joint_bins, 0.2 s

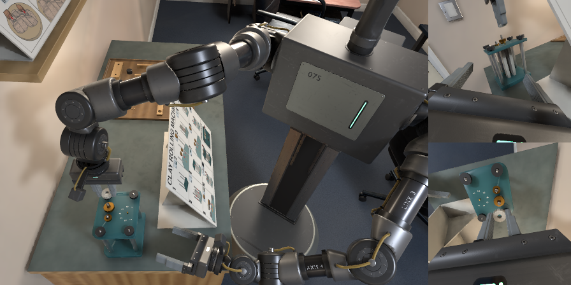R joints 111 -9 123 74 66 28 -12, 617 -376 225, 0 -1 -100, 61 -79 0, 26. L joints 57 4 -99 61 19 17 -144, 600 -182 121, 29 -96 0, -83 -25 -50, 110. Torso joints 780. Base. Camera 808 41 920, -56 -31 -77, -56 83 7

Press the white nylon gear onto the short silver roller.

121 133 139 100 125 138 147 1 128 128 128 128 128 128 128 255 128 128 128 128
